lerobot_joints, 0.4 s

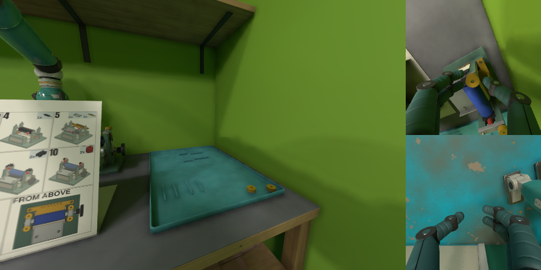R joints -1 34 -76 53 -31 -19 37, -83 -337 347, 0 0 -100, 34 94 0, 33, tips 0 -26 146, 12 24 147, -12 24 147. L joints 36 117 -89 44 -20 75 -36, 134 828 973, 0 0 -100, 79 61 -1, 34, tips 0 26 146, 12 -25 146, -12 -25 147. Torso joints 449. Base. Head 46 11. Camera 170 67 1046, 68 70 -19, 72 -70 0
{"right_j1.pos": -1.1, "right_j2.pos": 34.0, "right_j3.pos": -75.8, "right_j4.pos": 53.1, "right_j5.pos": -30.7, "right_j6.pos": -18.6, "right_j7.pos": 37.1, "right_grip.pos": 26, "right_thumb_x.pos": 0.0, "right_thumb_y.pos": -25.5, "right_thumb_z.pos": 145.6, "right_index_x.pos": 11.5, "right_index_y.pos": 24.3, "right_index_z.pos": 146.6, "right_middle_x.pos": -11.5, "right_middle_y.pos": 24.3, "right_middle_z.pos": 146.6, "left_j1.pos": 36.4, "left_j2.pos": 117.2, "left_j3.pos": -89.4, "left_j4.pos": 43.7, "left_j5.pos": -19.8, "left_j6.pos": 75.0, "left_j7.pos": -36.0, "left_grip.pos": 27, "left_thumb_x.pos": 0.0, "left_thumb_y.pos": 26.1, "left_thumb_z.pos": 145.8, "left_index_x.pos": 11.5, "left_index_y.pos": -24.7, "left_index_z.pos": 146.4, "left_middle_x.pos": -11.5, "left_middle_y.pos": -25.1, "left_middle_z.pos": 146.8, "t1.pos": 448.7, "forward.pos": 0.0, "left.pos": 0.0, "turn_left.pos": 0.0, "pan.pos": 45.9, "tilt.pos": 11.0}

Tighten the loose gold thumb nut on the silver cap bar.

{"right_j1.pos": -1.1, "right_j2.pos": 34.0, "right_j3.pos": -75.8, "right_j4.pos": 53.1, "right_j5.pos": -30.7, "right_j6.pos": -18.6, "right_j7.pos": 37.1, "right_grip.pos": 26, "right_thumb_x.pos": 0.0, "right_thumb_y.pos": -25.8, "right_thumb_z.pos": 145.7, "right_index_x.pos": 11.5, "right_index_y.pos": 24.5, "right_index_z.pos": 147.1, "right_middle_x.pos": -11.5, "right_middle_y.pos": 24.5, "right_middle_z.pos": 147.1, "left_j1.pos": 35.2, "left_j2.pos": 117.2, "left_j3.pos": -88.9, "left_j4.pos": 43.9, "left_j5.pos": -19.1, "left_j6.pos": 74.7, "left_j7.pos": -25.2, "left_grip.pos": 27, "left_thumb_x.pos": 0.0, "left_thumb_y.pos": 26.8, "left_thumb_z.pos": 146.2, "left_index_x.pos": 11.5, "left_index_y.pos": -24.8, "left_index_z.pos": 146.3, "left_middle_x.pos": -11.5, "left_middle_y.pos": -25.1, "left_middle_z.pos": 146.7, "t1.pos": 448.7, "forward.pos": 0.0, "left.pos": 0.1, "turn_left.pos": 0.0, "pan.pos": 45.9, "tilt.pos": 10.9}
